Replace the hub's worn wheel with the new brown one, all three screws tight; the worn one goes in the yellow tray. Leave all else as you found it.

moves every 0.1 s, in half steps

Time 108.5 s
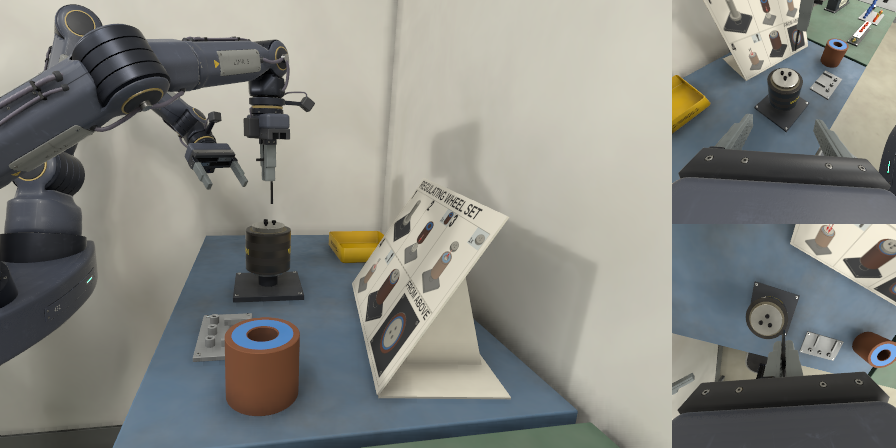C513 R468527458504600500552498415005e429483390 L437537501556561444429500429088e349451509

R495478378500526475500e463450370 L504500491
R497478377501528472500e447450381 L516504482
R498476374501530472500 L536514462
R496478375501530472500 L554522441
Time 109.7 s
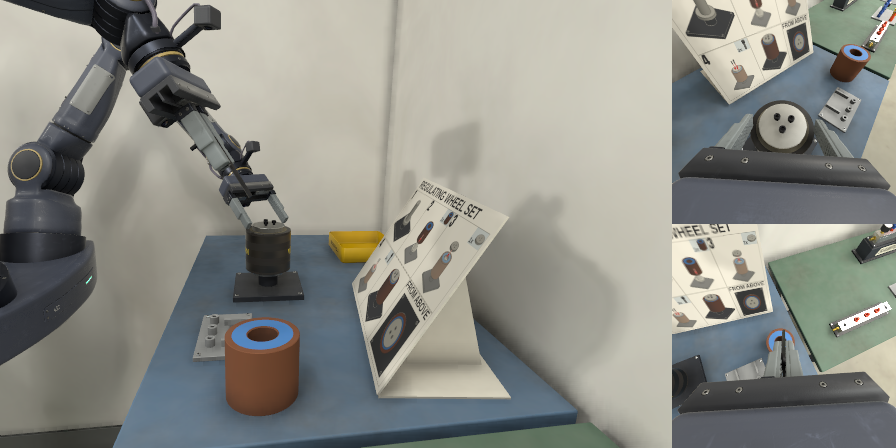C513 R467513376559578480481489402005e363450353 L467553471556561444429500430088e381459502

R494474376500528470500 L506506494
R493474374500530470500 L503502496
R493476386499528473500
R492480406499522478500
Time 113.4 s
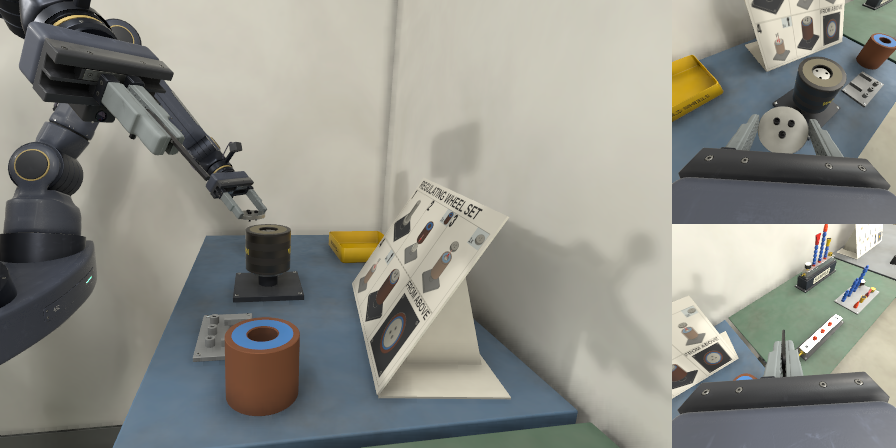C513 R465505340571559461452500413005e349447368 L452555504565561455442500418071e372458511

L495598507500490500500
L498594501500492500500e575554521
L497588499
L497566499
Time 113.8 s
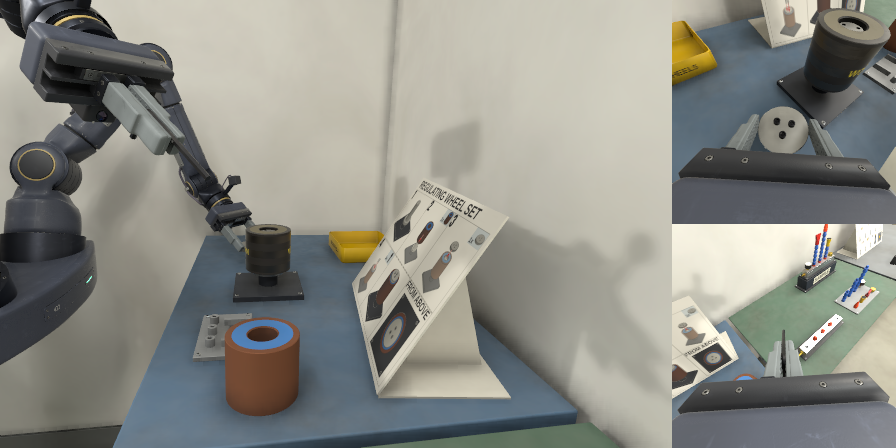C513 R465505340571559461452500413005e349447368 L451576505567561459448500415071e387469516

L496550500
L497528499
L497518499
L499510498
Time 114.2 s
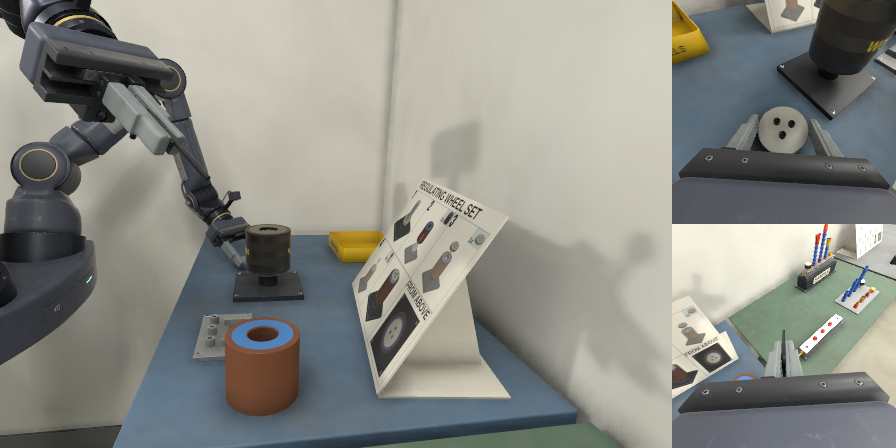C513 R465505340571559461452500413005e349447368 L451587505567562459448500415071e393475519

L497506499
L497502499
hold
hold
L497500499500500500518
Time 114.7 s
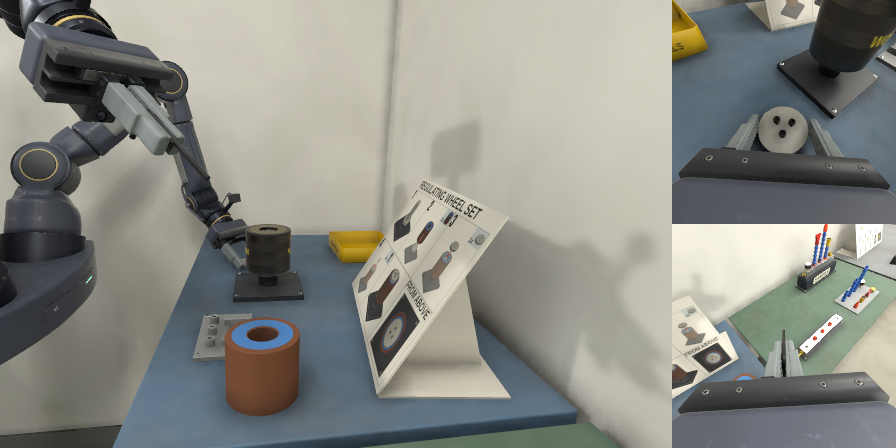C513 R465505340571559461452500413005e349447368 L451588505567561459448500415071e394476519

hold
hold
hold
hold
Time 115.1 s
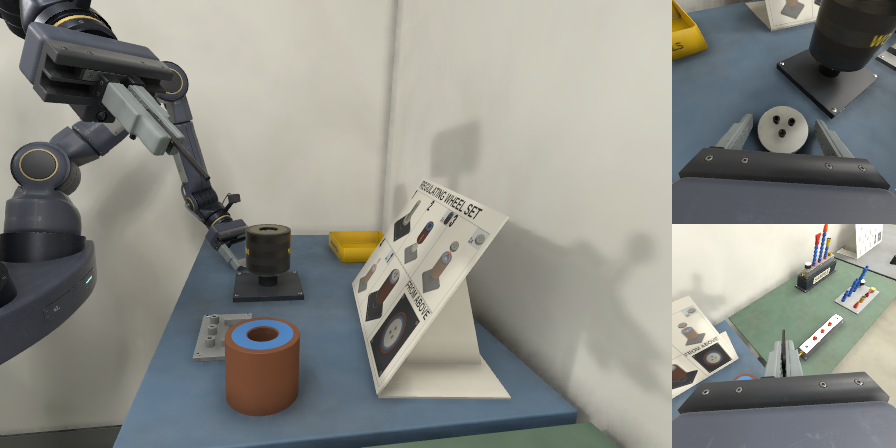C513 R465505340571559461452500413005e349447368 L451588505567561459448500415089e394477519

hold
L498492501500500500522
L495482503
L489458501499502498500
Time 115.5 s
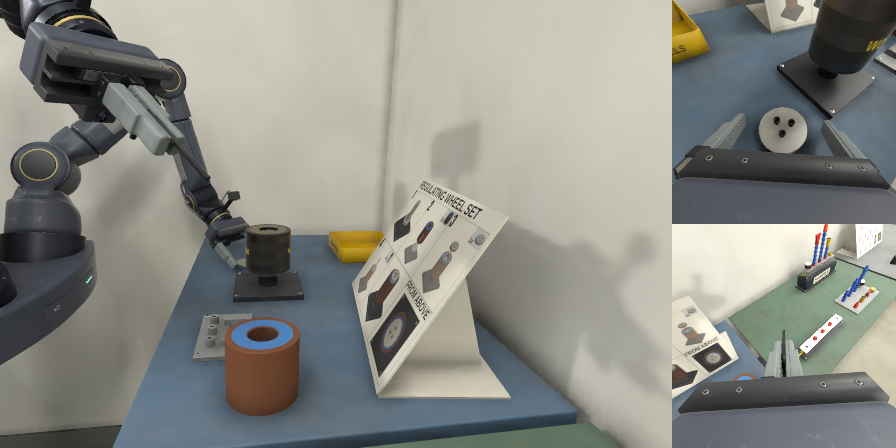C513 R465505340570559461452500413005e349447368 L450585506567561458447500415110e392475519

L485428497498508496500
L488408477497516495500
L500404450494520494500
L514416426493524492500
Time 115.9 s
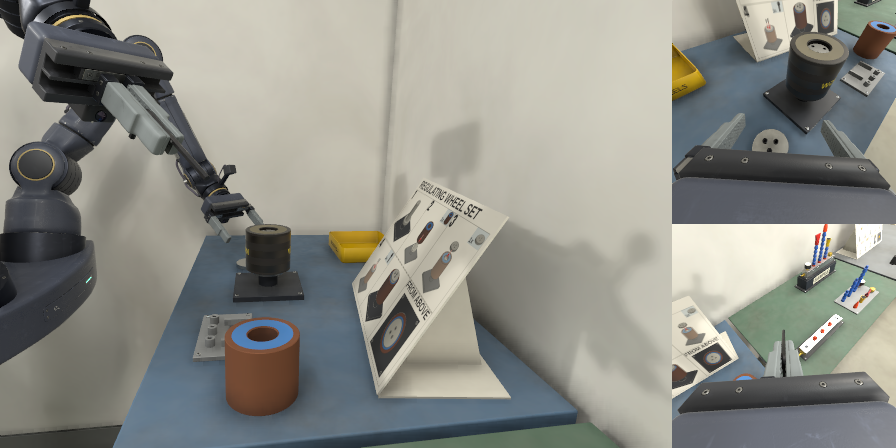C513 R465505340571559461452500413005e349447368 L450566498564557449438500422110e380464515

L531434410493524492500
L545458403493522492500e517496468
L556490406494516494500
L556510419
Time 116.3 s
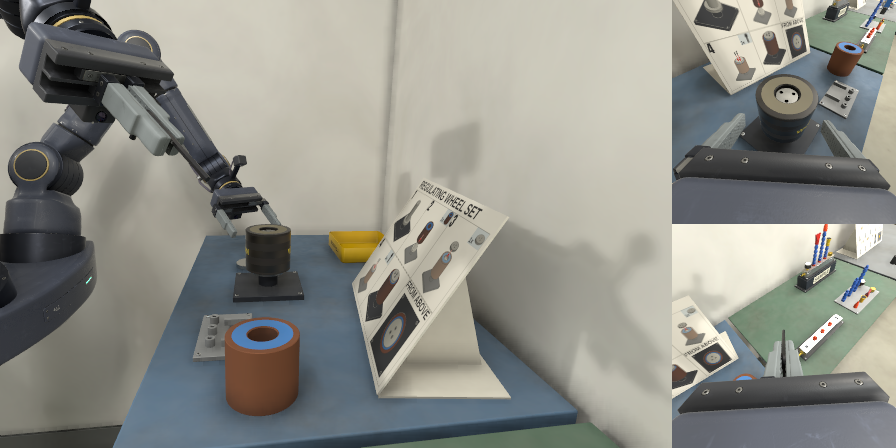C513 R465506340570559461452500413005e349448368 L461560478558552438427500432110e383463509

L550518437499502498500
L537516455
L524512473
L515508485
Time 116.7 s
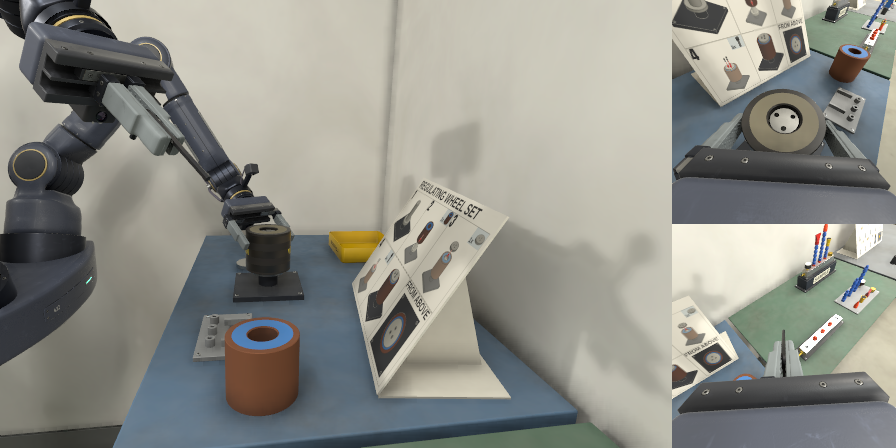C513 R465505340571559461452500413005e349447368 L468563469558552437427500432110e391467505

L509504491
L503502494500500500460
L499500498500500500460
L498498501500500500460
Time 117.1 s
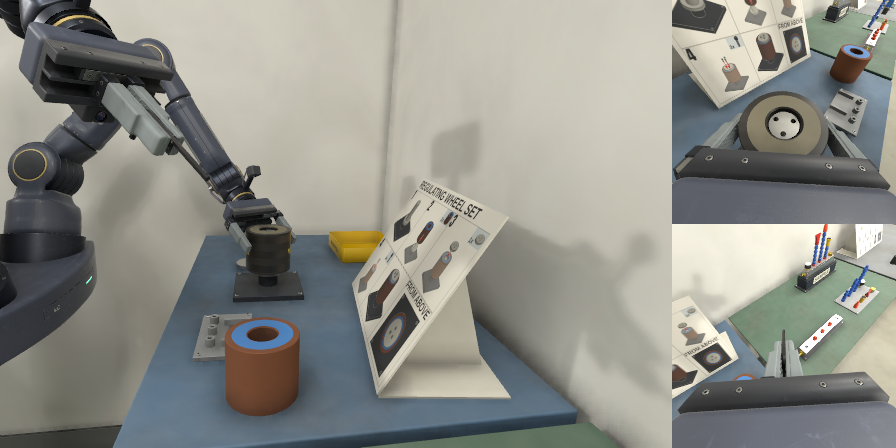C513 R465505340571559461452500413005e349447368 L469564468558552437427500432110e393468505

L498498501
hold
L497500499499500498460
L497500499499500498490
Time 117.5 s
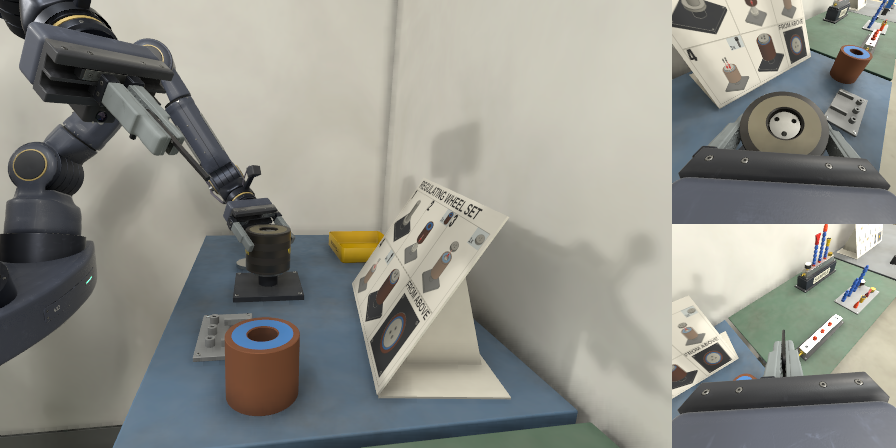C513 R465505340571559461452500413005e349447368 L469564468558551437427500432100e393468505

L497500499500500500490
L497500499500500500490
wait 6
L497488499
L497474499
L497440499
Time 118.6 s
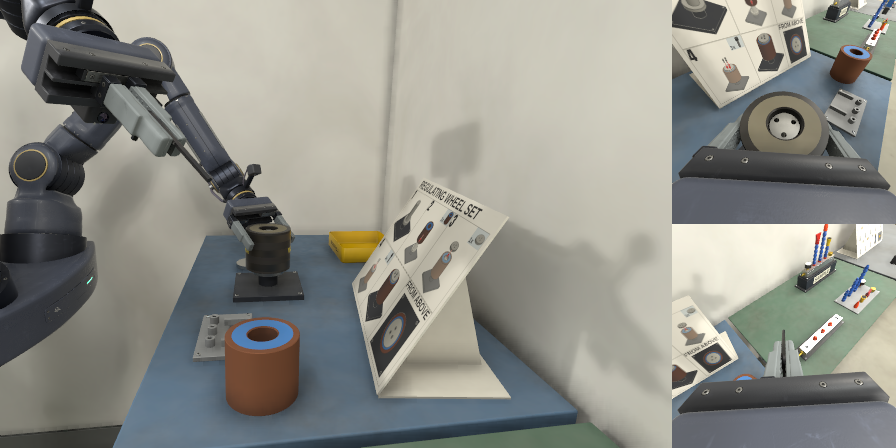C513 R466506340570559461451499413005e349448368 L469562468558553438427499432099e392467505

L497404499
L497388499
L500380504
L511390521498496496500
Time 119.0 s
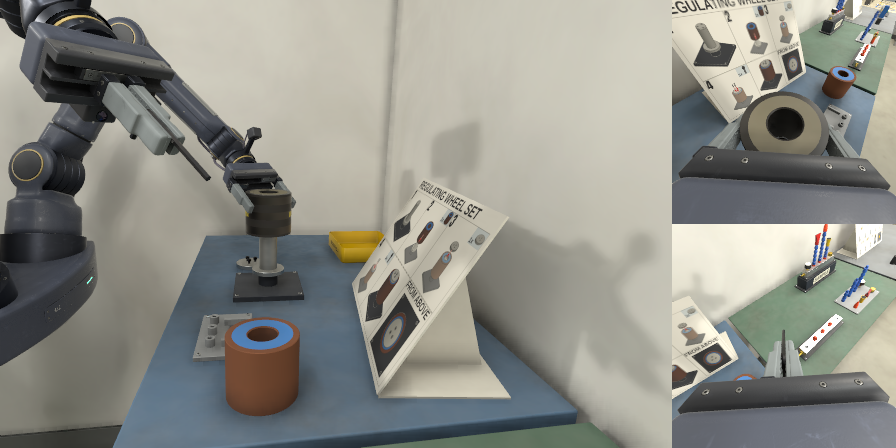C513 R465505340570559461451500413005e349448368 L469543468558552437427499432100e378458503

L526418543499492498500
L541454567499484498500e504500498
L552482583498478496500e523510501
L554498591499476498500e532520508
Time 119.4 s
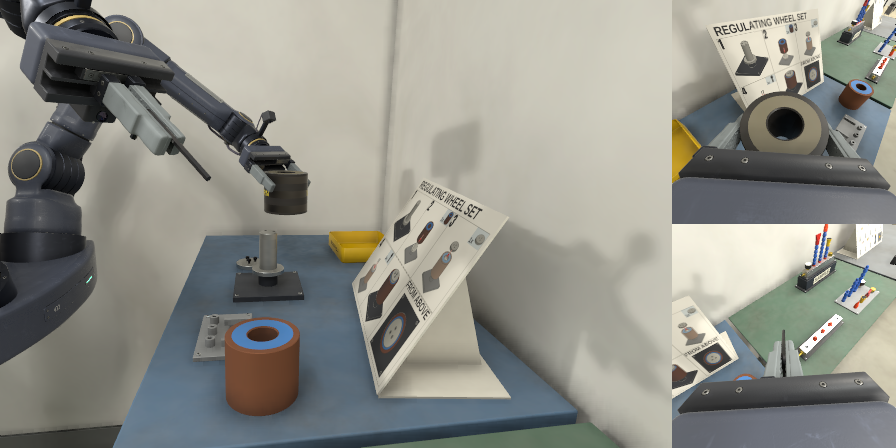C513 R465505340571559461452499412005e349447368 L478533481564552444434499425100e377457502

Re502500508 L554500596501474497500
L552500595501474497500
L551500593499474498500
L554502596500474500500
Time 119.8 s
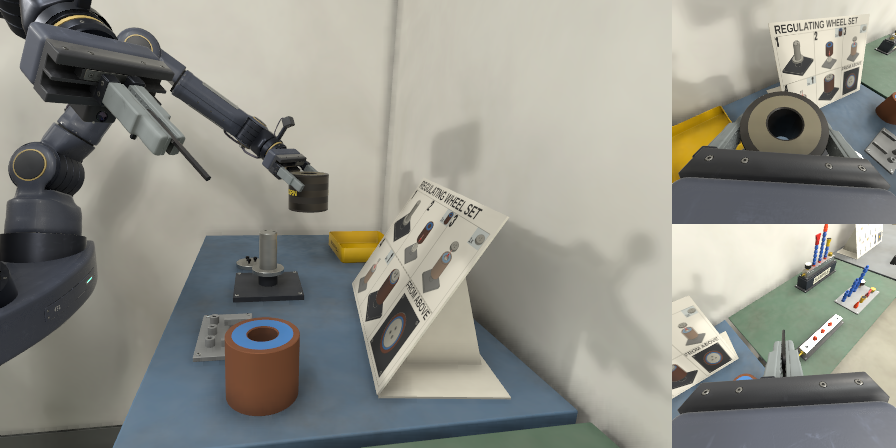C513 R465505340571559461452499413005e349447369 L490535502574552457450500413100e385462505

L553502594502474499500
L551502590501474497500
L551504593499474498500
L549512590499474498500
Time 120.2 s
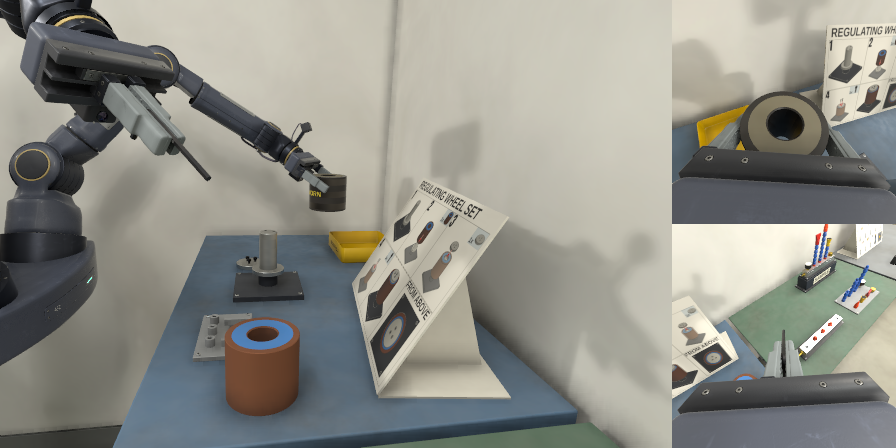C513 R465505340571559461452500412005e349447369 L504539525581552473469499405100e393470508

L548524588501474497500
L545538583502474499500
L540546578502474499500
L534552566501478497500e544564515
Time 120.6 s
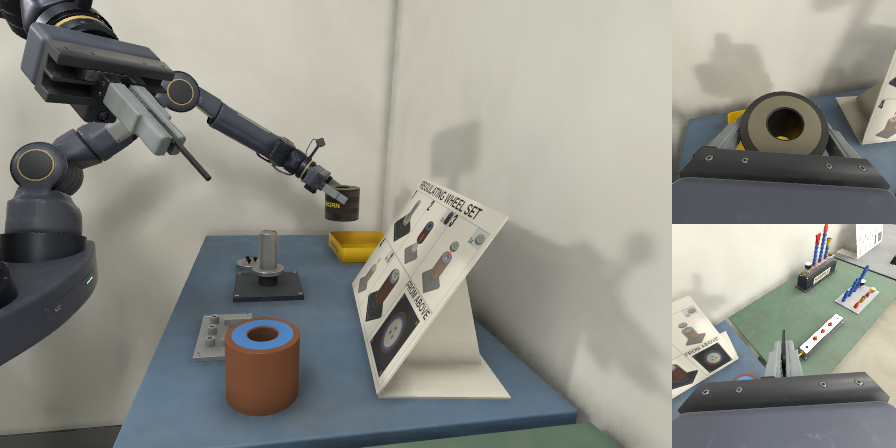C513 R465505340571559461452500412005e349447369 L513548541584552488486500401100e403482511

L526550552499484498500
L514534534
L506514519
L501498506
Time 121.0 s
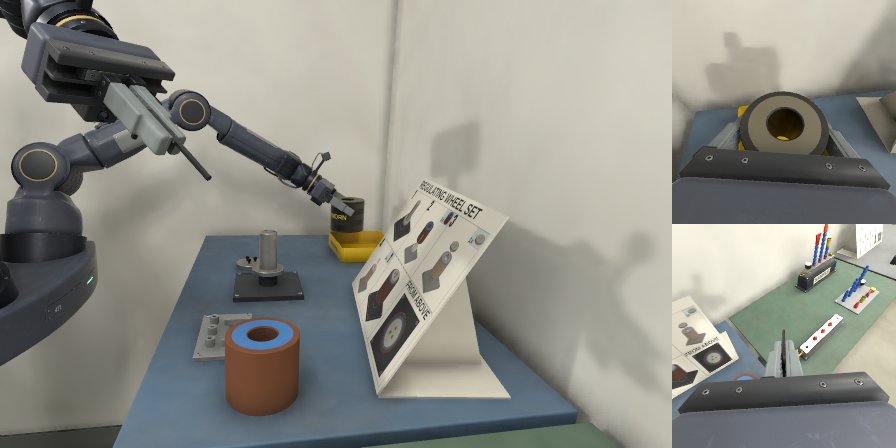C513 R465505340571559461452499413005e349447369 L518559549585552493492499400100e409492514

L497494499
hold
hold
L506492499
L519500497
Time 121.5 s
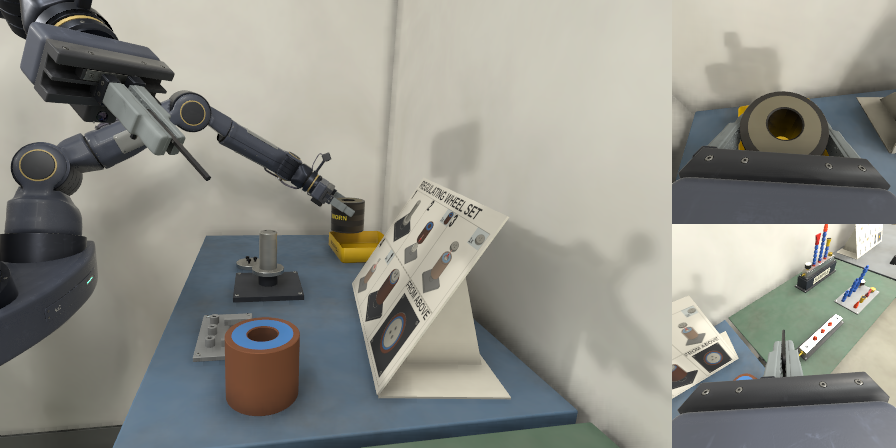C513 R465505340571559461452499413005e349447369 L519559549585552493493500400100e409493514

L531518494
L536534494
L526544497
L511548499
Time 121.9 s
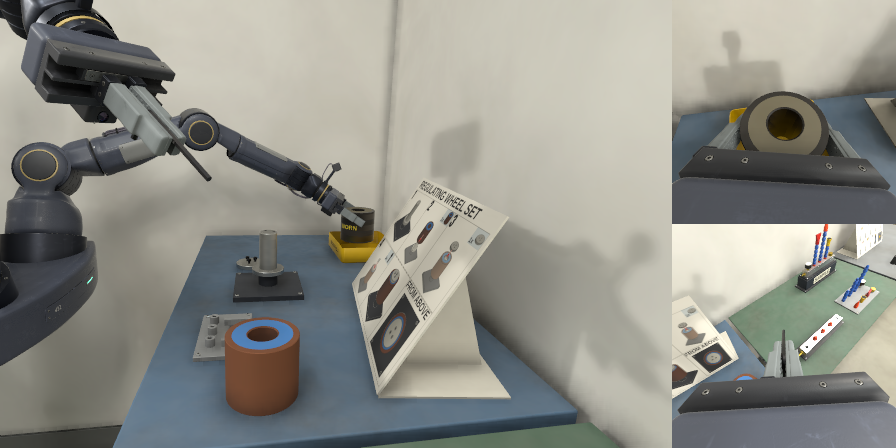C513 R465506340570559461452499413005e349447369 L526566548585552493492499400100e415505514

L498538501
L495522498
L495506498
L496502497
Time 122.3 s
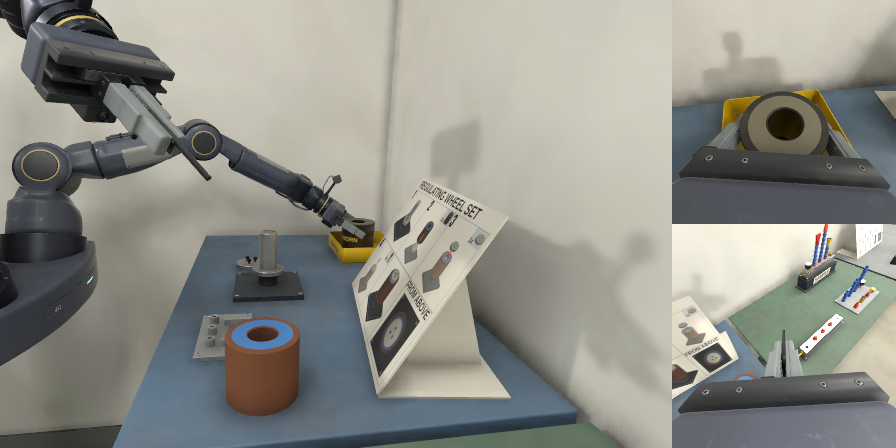C513 R465505340571559461452499413005e349447369 L526575548585552493493500400100e415510516

L497496499
hold
hold
L497500499501500497510
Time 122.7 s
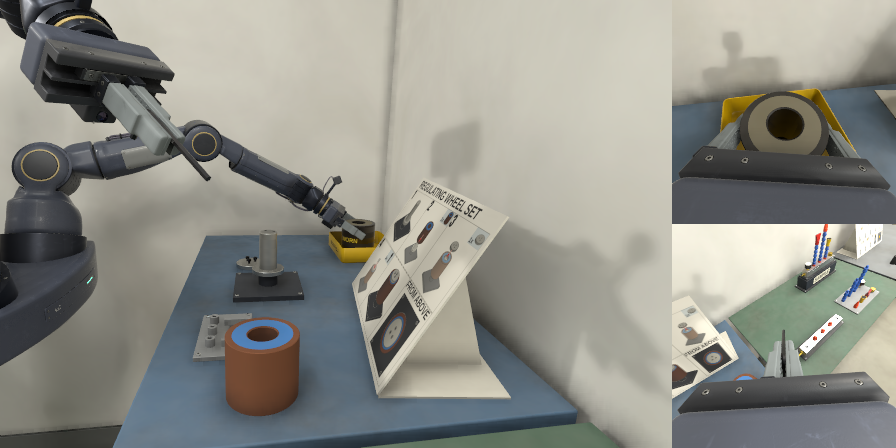C513 R465505340570559461452499413005e349447369 L527575548585552493493500400100e416511515

hold
hold
hold
L493500499
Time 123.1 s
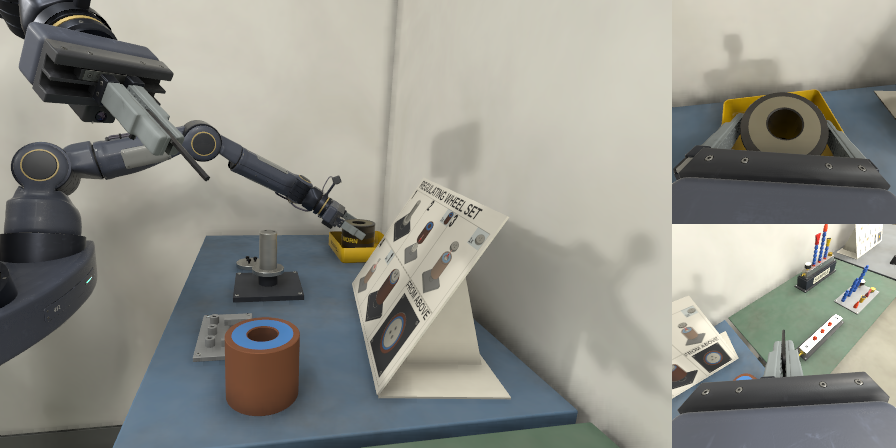C513 R465506340571559461452500413005e349447369 L526575548586551494493500400110e415511516

L484488500
L464468501
L442444502e468416499
L425428493
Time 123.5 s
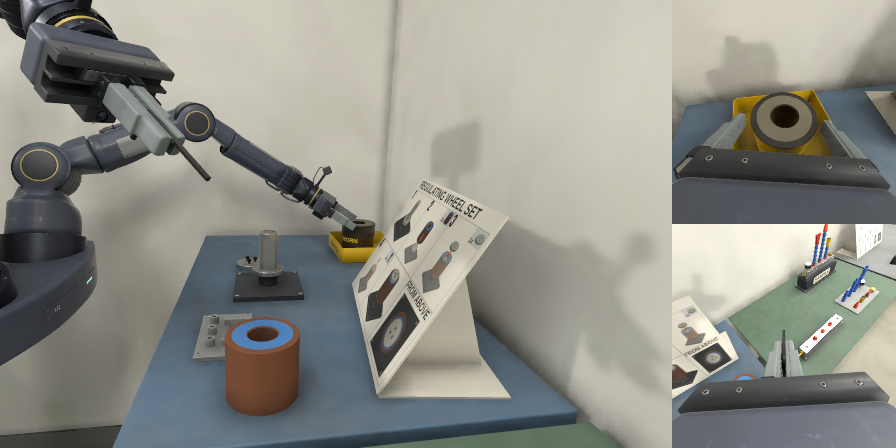C513 R465505340570559461451499413005e349447369 L517566549586551494493500400110e411499516

L415428478
L412438455499506503500
L412450430499514503500
L417462411501520502500
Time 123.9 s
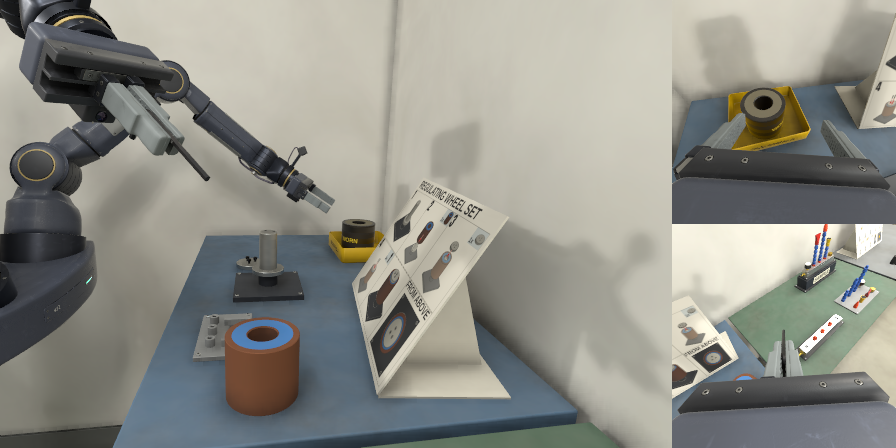C513 R465505340570559461451499413005e349447369 L501555540585551490488500401110e396477515

L421472404501522502500
L422474399499524503500e446446479
L422474399499524503500
L424474398501524502500
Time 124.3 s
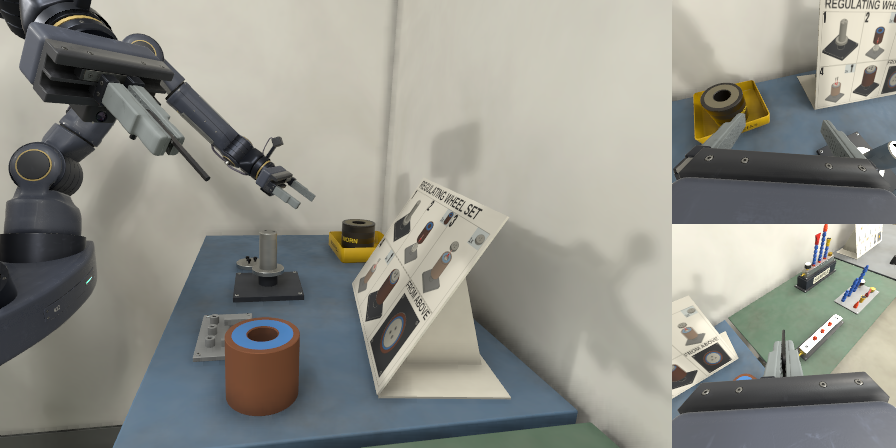C513 R465505340570559461451500413005e349447369 L483548516582552475470501404110e383464512

L423474396500526500500
L426478392498526501500
L436482387499524503500
L451486381501524502500
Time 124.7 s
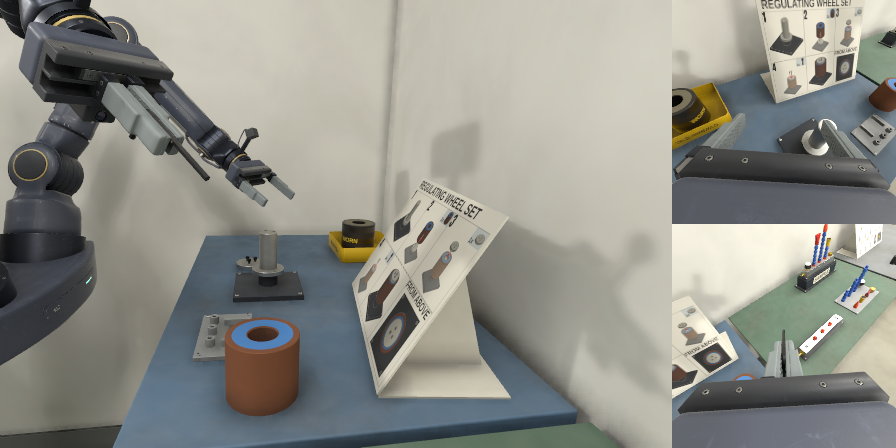C513 R465505340570559461452499413005e349447369 L470544496577552463456500410110e371456509

L464492376501526502500
L475498375501526502500
L479500370500524500500
L481500374500524500500
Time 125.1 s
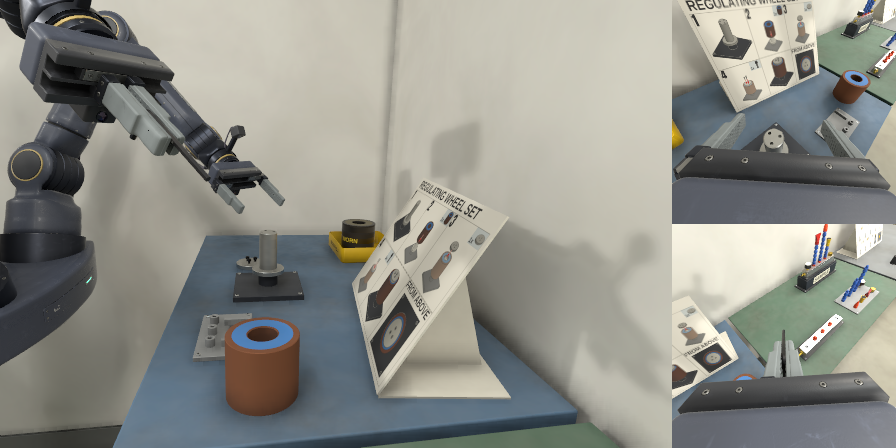C513 R465506340570559461452500413005e349447369 L463543465567553448439501421110e370455505

L483500373501524502500e527500465
L490504373501524502500e537504459
L496510375500524500500e548512458
L506520381498524501500
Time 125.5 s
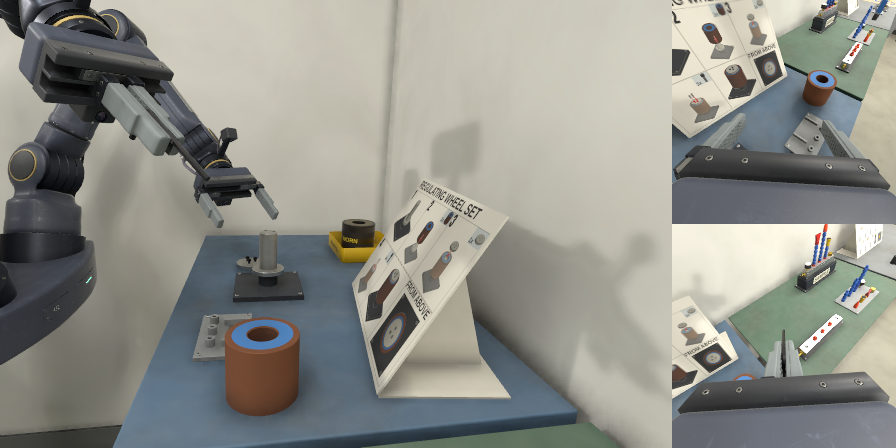C513 R465506340571559461452500413005e349447369 L462545437556554437425501434110e378456497

L517530381498524501500
L525538386500522500500
L527540387500524500500
L530540392500524500500
